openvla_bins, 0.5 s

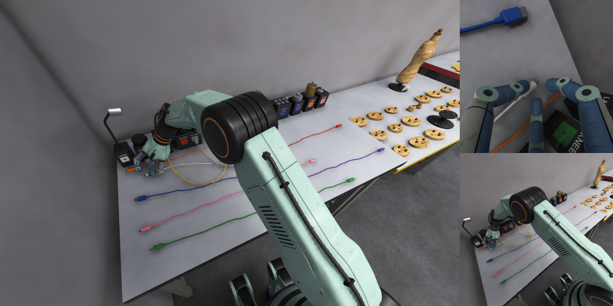R -318 64 693, -53 72 45, -73 -65 19, 25, tips 0 -19 147, 20 11 147, -16 10 147. Base. Camera 593, 0 -67 -75

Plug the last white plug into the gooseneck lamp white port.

128 130 130 128 129 127 45 128 128 128 128 128 128 128 128 128 128 128 128
